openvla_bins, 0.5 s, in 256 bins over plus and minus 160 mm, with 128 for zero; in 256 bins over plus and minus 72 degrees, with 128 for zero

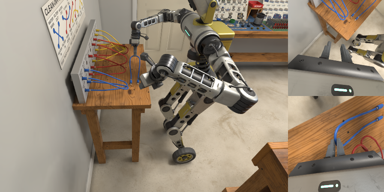R -68 -316 1394, -6 90 43, -9 43 -90, 7. L 5 -49 810, -35 27 90, 83 -36 43, 31. Base. Camera 1590, 4 -73 -69

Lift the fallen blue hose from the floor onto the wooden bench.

126 147 156 134 128 129 0 128 128 128 128 128 128 71 128 128 128
